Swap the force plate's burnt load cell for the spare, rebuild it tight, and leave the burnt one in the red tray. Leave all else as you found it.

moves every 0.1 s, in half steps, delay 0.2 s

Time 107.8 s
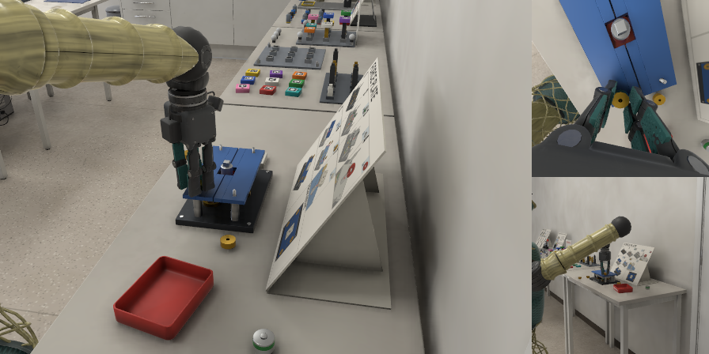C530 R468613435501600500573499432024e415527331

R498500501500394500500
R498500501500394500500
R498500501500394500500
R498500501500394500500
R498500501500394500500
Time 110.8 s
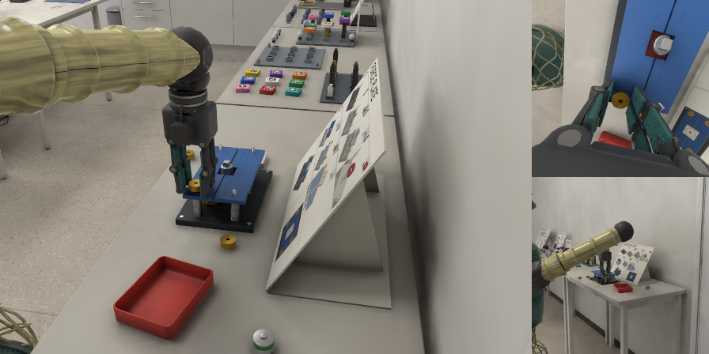C530 R468613435500600500595500467033e416532329

R498498501500606500500
R498498501500608500500
R500500500500608500500
R500500500500610500500
R500498500502610499500
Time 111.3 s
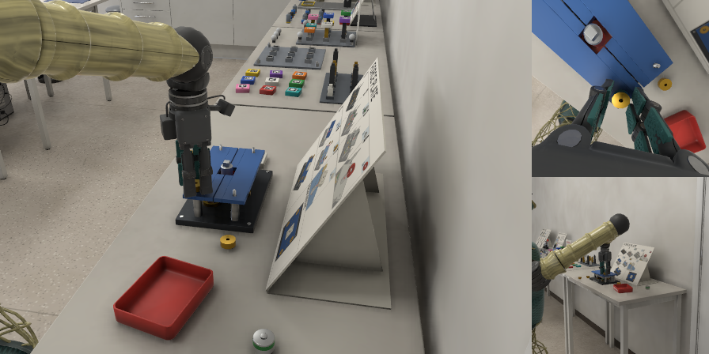C530 R468613435500600499523499403033e413522334

R500498500502608499500
R500500500500586500486
hold
R500500500500482500500
R500498500500430500500
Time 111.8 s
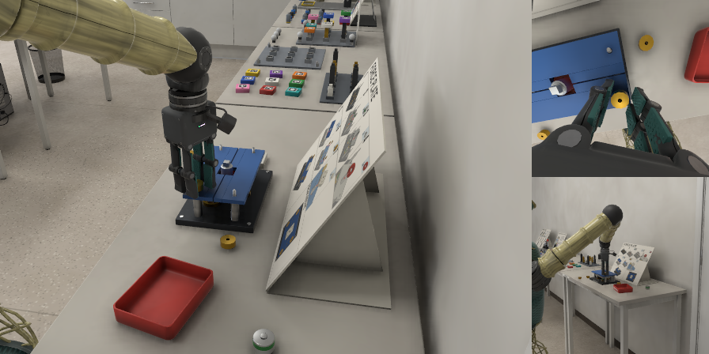C530 R468613435500600500433500426028e408510342

R500498500500400500500
R498498501500390500493
R498498501500390500504
R498498501500392500500
R498498501500394500500
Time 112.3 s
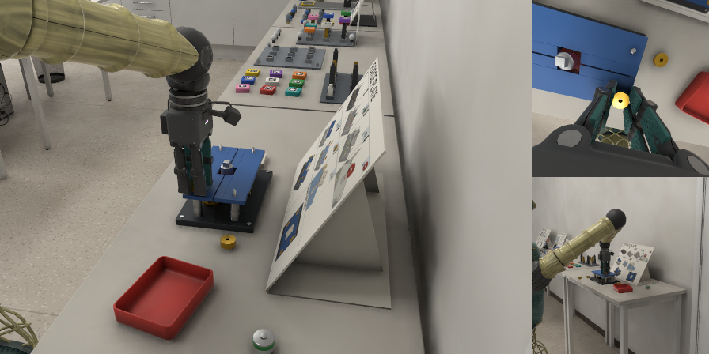C530 R468613435500600499488499401023e411518336

R498498501500396500500
R498498501500396500500
R498498501500396500500
R498496501500396500500
R498496501500396500500
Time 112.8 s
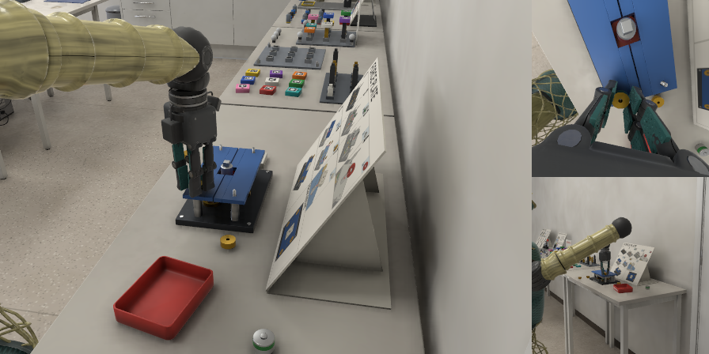C530 R468613435500600499578499437023e415529330

R498496501500396500500
R498496501500396500500e512538487
R498496501500396500500
R498496501500394500500
R498496501500394500500
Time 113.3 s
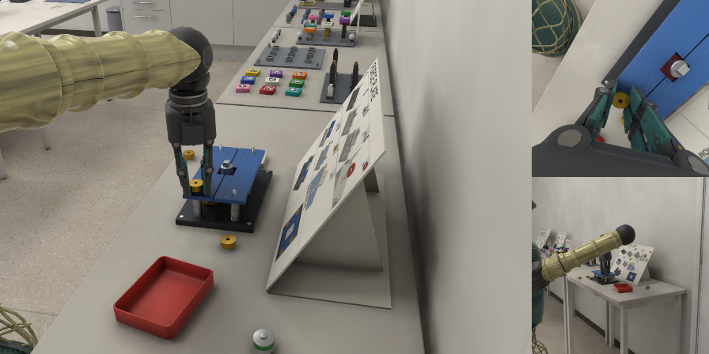C530 R468613435500600500595500530023e419539327

R498496501500396500500
R498496501500396500500
R498496501500396500500
R498496501500396500500e508530493
R498498501500396500500
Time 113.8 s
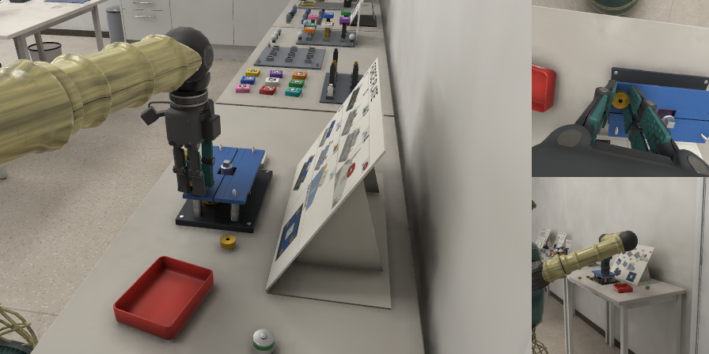C530 R468613435500600500526500596023e421546325

R500500500500396500500
R500500500500418500500
R498500501499460498500
hold
R498500501500500500500
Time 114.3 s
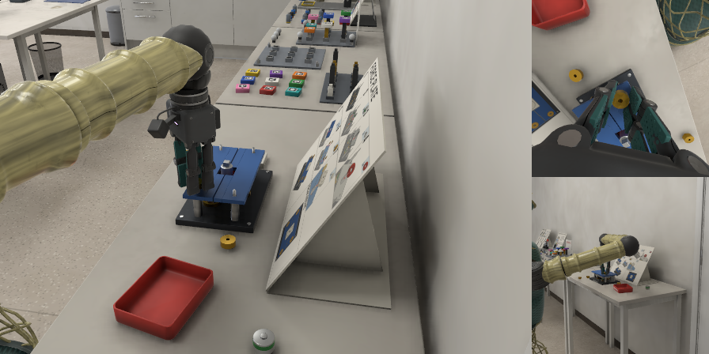C530 R468612435499600501439499579023e423553324

hold
R500492500
R498478501
R496470493500522500500
R494472478500558500500
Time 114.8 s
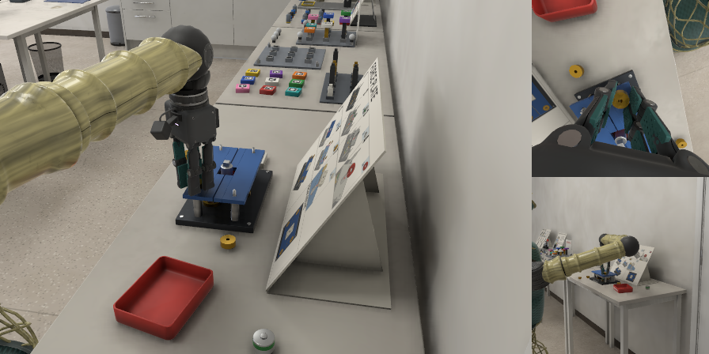C530 R468612435500600500435500576023e423553324

R494480466500584500500e478482471
R493490461501592502500e475484468
R492498460501592502500e474482467
R492502460500590500500
R493510464500592500500
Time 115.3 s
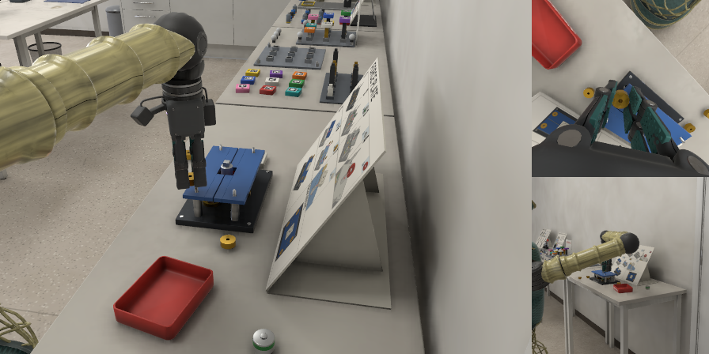C530 R466607428500600501486500599023e418548318

R494520468501592502500
R495530476501592502500
R498536486500592500500
R499540496498592501500
R498542501498592501500e504498507
